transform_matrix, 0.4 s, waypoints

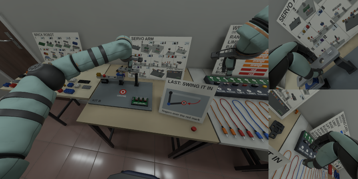R 569 -310 1031, -9 -29 -95, 95 -32 1, 32, tips 13 17 105, 18 61 105, 3 62 106. L 692 126 943, 3 5 -100, -100 -6 -4, 23, tips 12 -20 105, 18 -55 105, 3 -56 105. Base. Head 9 32. Camera 211 13 1266, 68 13 -72, 15 -99 -4
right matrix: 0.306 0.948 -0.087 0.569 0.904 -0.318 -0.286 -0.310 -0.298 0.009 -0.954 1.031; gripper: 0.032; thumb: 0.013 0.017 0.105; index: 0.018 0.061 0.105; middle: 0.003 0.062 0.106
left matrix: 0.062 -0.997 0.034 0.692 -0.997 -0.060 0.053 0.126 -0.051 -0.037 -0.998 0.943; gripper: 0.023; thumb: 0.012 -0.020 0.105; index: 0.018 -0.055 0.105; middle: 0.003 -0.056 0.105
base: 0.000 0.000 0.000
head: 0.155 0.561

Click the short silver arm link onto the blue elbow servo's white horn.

right matrix: 0.306 0.948 -0.086 0.569 0.904 -0.318 -0.285 -0.310 -0.298 0.009 -0.955 1.031
left matrix: 0.053 -0.998 0.024 0.692 -0.997 -0.051 0.061 0.126 -0.059 -0.027 -0.998 0.937; gripper: 0.008; thumb: 0.014 -0.036 0.100; index: 0.017 -0.044 0.102; middle: 0.004 -0.050 0.103
head: 0.153 0.561
